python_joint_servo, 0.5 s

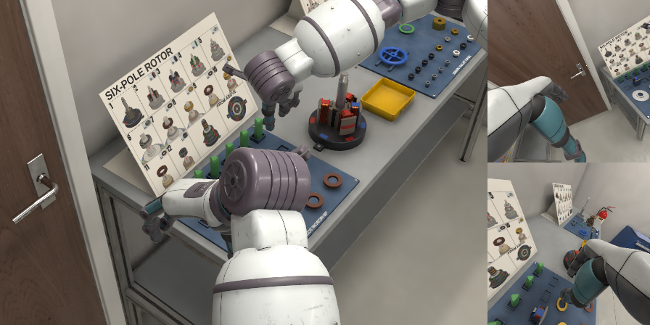R joints 135 33 -115 98 83 -105 156, 758 -211 177, 11 -1 -99, -6 -100 0, 19, tips 21 31 153, 22 86 154, 9 55 92. L joints 122 74 -58 122 -96 96 -135, 586 357 436, 0 0 -100, -100 0 0, 119, tips 21 14 152, 30 -130 154, 6 -130 154. Torso joints 448. Camera 219 851 1242, 36 -60 -72, -86 -51 0
right.servo_j([2.353, 0.570, -2.009, 1.706, 1.440, -1.830, 2.719])
right.gripper.move(0.019)
right.move_thumb(0.021, 0.031, 0.153)
right.move_index(0.022, 0.086, 0.154)
right.move_middle(0.009, 0.055, 0.092)
left.servo_j([2.129, 1.299, -1.015, 2.132, -1.677, 1.669, -2.354])
left.gripper.move(0.119)
left.move_thumb(0.021, 0.014, 0.152)
left.move_index(0.030, -0.130, 0.154)
left.move_middle(0.006, -0.130, 0.154)
torso.move(0.448)

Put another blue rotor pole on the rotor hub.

right.servo_j([2.221, 0.432, -1.998, 1.551, 1.444, -1.806, 2.834])
right.gripper.move(0.020)
right.move_thumb(0.021, 0.030, 0.153)
right.move_middle(0.008, 0.054, 0.093)
left.servo_j([2.126, 1.301, -1.015, 2.135, -1.676, 1.665, -2.352])
torso.move(0.449)
